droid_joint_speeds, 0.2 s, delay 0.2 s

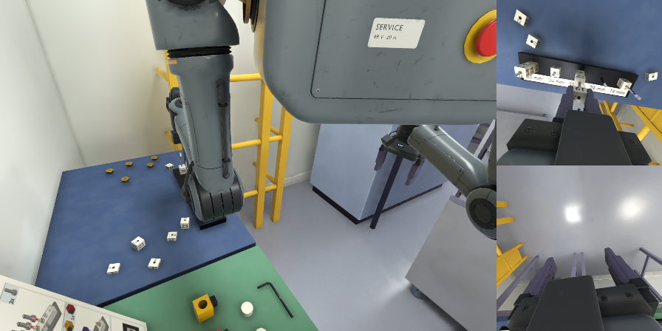R joints -20 8 5 125 32 -108 27, 300 -341 136, 0 0 -100, -87 -50 0, 94. L joints -5 -5 19 115 -11 -110 105, 375 331 141, 0 0 -100, 91 41 0, 23. Torso joints 606. Base. Camera -340 197 538, 86 -8 -50, -7 -100 3

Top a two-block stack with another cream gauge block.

[0.00, 0.00, 0.00, 0.00, 0.00, 0.00, 0.00, 0.00, -0.02, 0.01, -0.01, -0.04, 0.00, 0.06, 0.01, 1.00, 0.000, 0.000, 0.000, 0.00]
